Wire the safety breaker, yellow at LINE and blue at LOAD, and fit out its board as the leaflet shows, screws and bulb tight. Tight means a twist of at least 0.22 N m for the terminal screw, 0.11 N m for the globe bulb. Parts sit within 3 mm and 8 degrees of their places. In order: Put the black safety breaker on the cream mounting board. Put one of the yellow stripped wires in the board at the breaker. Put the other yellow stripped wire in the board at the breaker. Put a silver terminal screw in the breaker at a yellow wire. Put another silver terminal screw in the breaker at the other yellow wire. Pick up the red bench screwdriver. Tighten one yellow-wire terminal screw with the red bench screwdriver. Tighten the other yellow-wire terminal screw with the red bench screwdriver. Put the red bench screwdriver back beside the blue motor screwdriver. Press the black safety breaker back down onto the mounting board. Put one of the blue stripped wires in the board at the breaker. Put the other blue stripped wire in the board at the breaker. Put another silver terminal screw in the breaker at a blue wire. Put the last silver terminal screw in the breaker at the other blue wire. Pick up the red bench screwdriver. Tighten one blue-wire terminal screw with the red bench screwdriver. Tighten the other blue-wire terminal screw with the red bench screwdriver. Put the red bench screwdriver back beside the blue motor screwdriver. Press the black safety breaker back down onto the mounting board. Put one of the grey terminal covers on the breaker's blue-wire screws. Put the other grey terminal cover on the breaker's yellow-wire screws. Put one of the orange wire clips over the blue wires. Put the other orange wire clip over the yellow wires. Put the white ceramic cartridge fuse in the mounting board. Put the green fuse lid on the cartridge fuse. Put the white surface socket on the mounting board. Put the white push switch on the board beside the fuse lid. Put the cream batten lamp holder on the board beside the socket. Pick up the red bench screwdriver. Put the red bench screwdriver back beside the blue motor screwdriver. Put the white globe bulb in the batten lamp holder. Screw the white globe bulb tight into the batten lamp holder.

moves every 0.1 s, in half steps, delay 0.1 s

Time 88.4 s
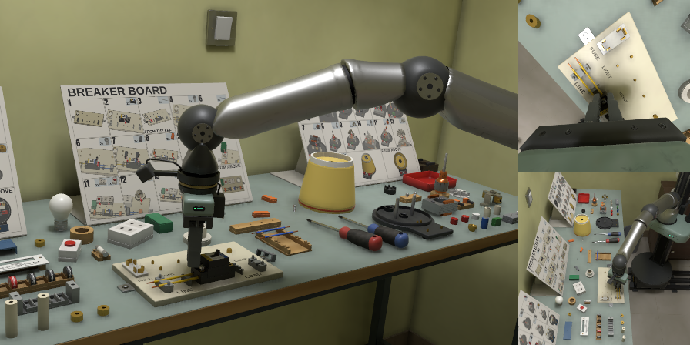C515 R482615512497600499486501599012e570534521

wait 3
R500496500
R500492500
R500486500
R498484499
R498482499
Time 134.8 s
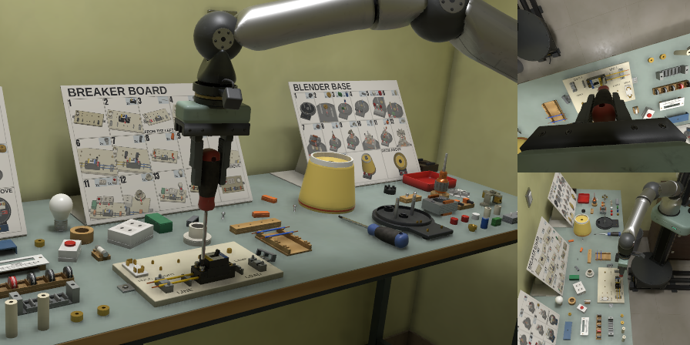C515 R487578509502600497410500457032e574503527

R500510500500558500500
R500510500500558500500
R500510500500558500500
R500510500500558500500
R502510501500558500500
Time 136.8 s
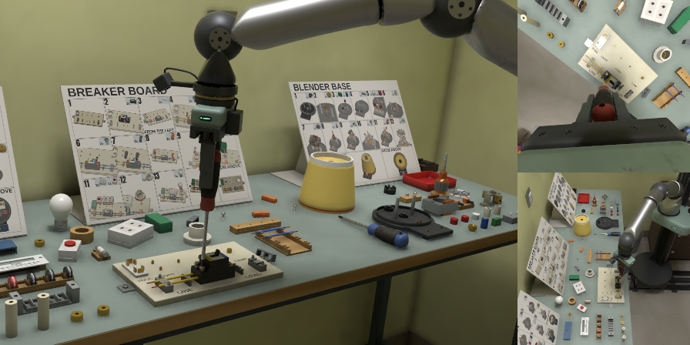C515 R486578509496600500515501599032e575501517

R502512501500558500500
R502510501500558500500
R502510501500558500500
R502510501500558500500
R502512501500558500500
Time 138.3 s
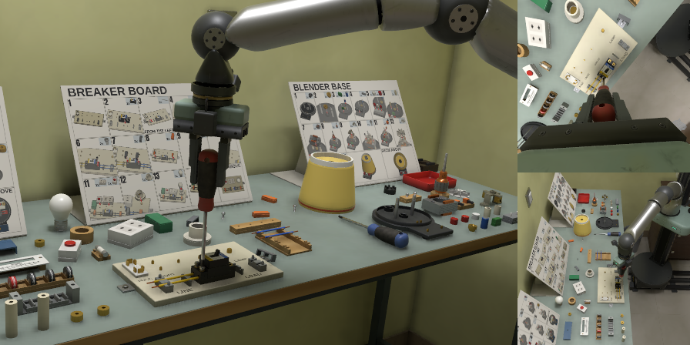C515 R486578510501600503596500474032e575503509

R502510501500558500500
R502512501500558500500
R502512501500558500500
R500510497501558498500
R500506497501542498500
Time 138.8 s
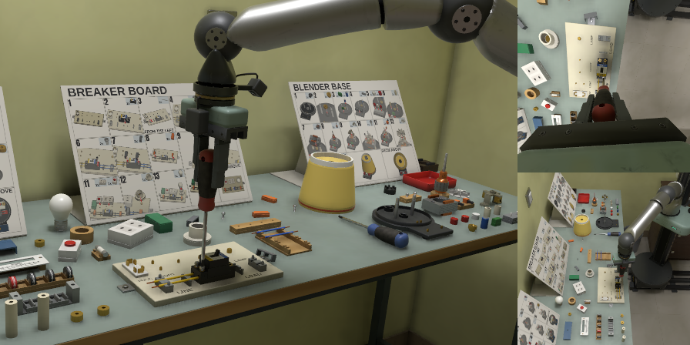C515 R487578511502600502569500427032e575502507

R503500500500514500500
R503498500500498500500
R497498500500492497500
R497498500500492497500
R500498503
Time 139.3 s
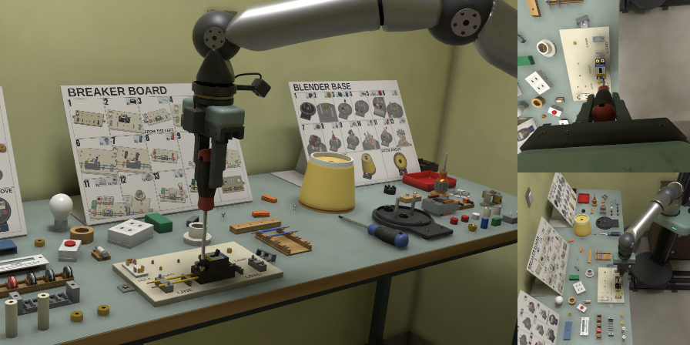C515 R486578511503600502562500422032e575503506

R502494501
R500494500
hold
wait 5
R500498500
R500498500500480500500
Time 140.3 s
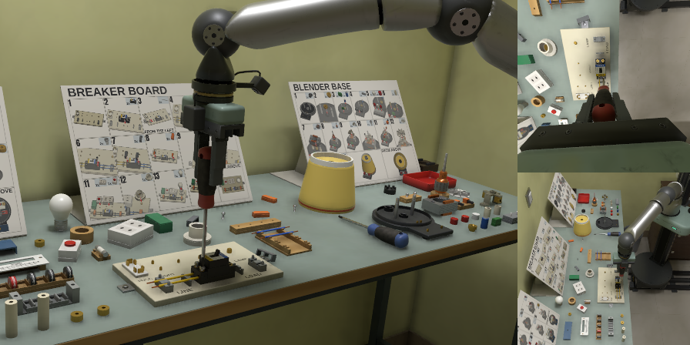C515 R487577511503600502563500422032e575503506

R500498500500444500500
R502500501499420502500
R502500501499412502500
R500500500500410500500
R498500499500410500500
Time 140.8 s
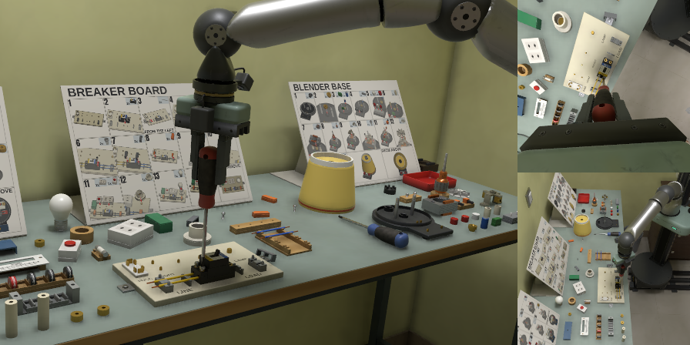C515 R486577511501600503594500465032e575501508

R501500498500412500500
R501498498500412500500
R500498500500412500500
R502500501500412500500
R501500498500410500500
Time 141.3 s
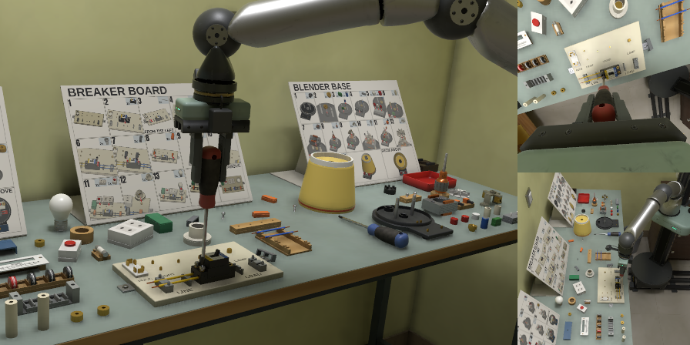C515 R486577510498600503588500548032e575501512

R500500500500410500500
R499500502500412500500
R500500500500412500500
R500500500500410500500
R502500501500410500500
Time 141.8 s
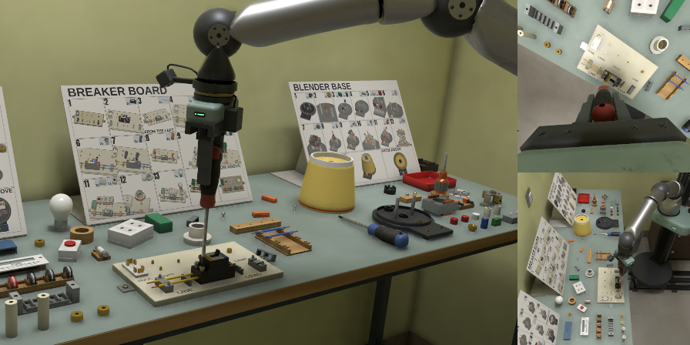C515 R486577509496600500522500598032e575500516

R502500501500412500500
R500500500500412500500
R500500500500412500500
R500500500500410500500
R498500499500410500500
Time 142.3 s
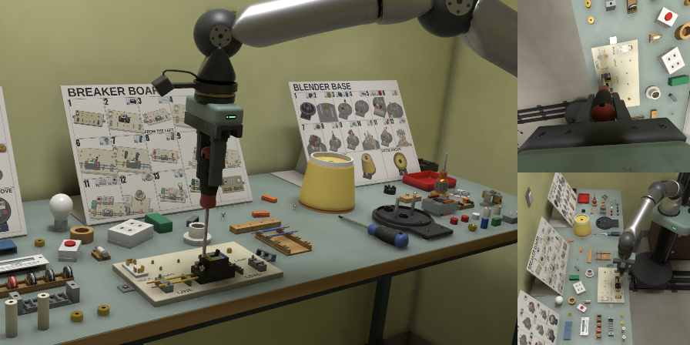C515 R487577509497600497441501580032e575501520

R497500500500412500500
R500498500500412500500
R501498498500410500500
R500500500500410500500
R500500500500412500500
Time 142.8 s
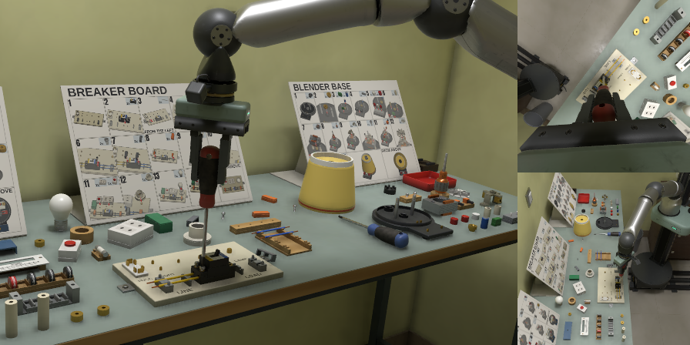C515 R487577509500600496401501516032e574502523

R502500501499412502500
R502500501499410502500
R500500500500430500500
R500500500500468500500
hold
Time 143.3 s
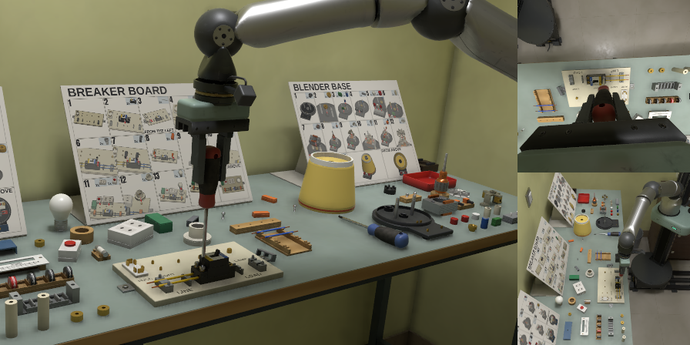C515 R488577510503600497425500434032e574503527

hold
hold
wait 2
R500502500
R500504500
R500504500
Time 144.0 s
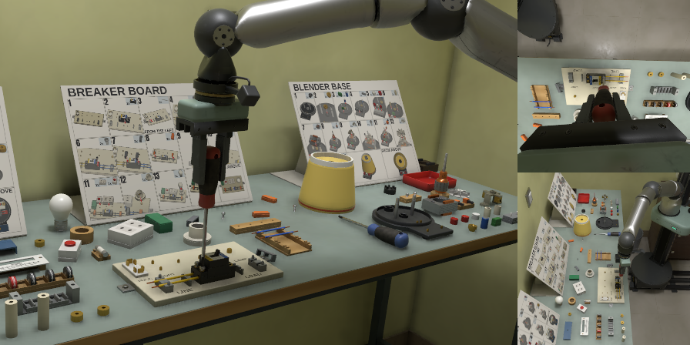C515 R488577510502600497427500432032e574503527

R500504500
R500506500
R500506500
R500506500
hold
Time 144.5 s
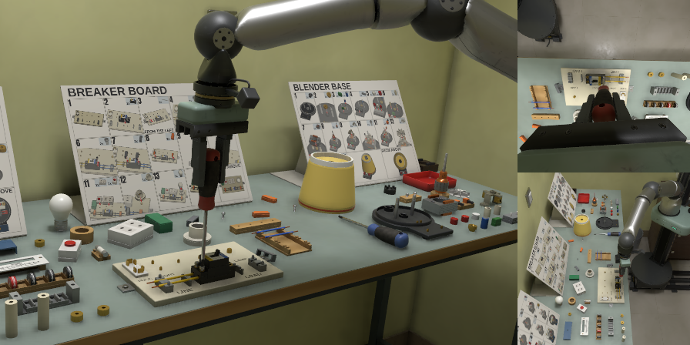C515 R488578510502600497427500432032e574503528

hold
hold
hold
hold
hold
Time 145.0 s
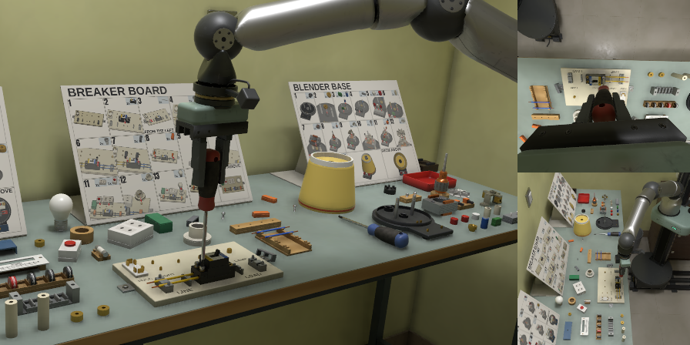C515 R488578510502600497427500432032e574503527

R500506500
R500508500
hold
R498510499501512498500
R498510499501536498500
R500510500500552500500
R500510500500556500500
R500510500500558500500
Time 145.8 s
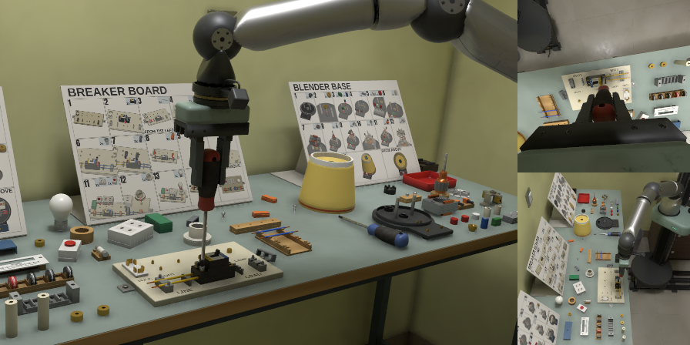C515 R487578510502600497413500450032e574503526

R500510500500558500500
R500510500500558500500
R498510499501558498500
R498510499501558498500
R500510500500556500500
